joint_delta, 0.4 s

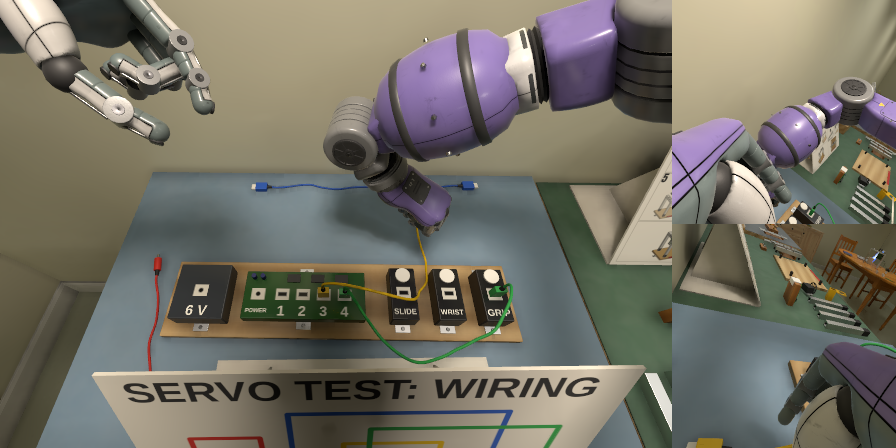R joints 113 16 -124 95 -88 97 22, 425 -146 887, 16 -13 -98, -49 -87 4, 14, tips 15 26 124, 15 68 126, 6 44 74, -10 40 66. L joints 91 79 -55 127 139 -57 19, 315 113 1199, -53 -63 -57, -77 64 0, 11, tips 15 -28 125, 16 -65 126, 6 -44 74, -10 -40 66. Torso joints 468. Base. Head 0 59. Camera 137 0 1341, 52 0 -86, 0 -100 0

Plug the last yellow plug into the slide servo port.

R516506508512511513499499t500500500i500500500m500500500r500500499 L500500500500500500500499t500500500i500501499m500500500r500500500 B500500500
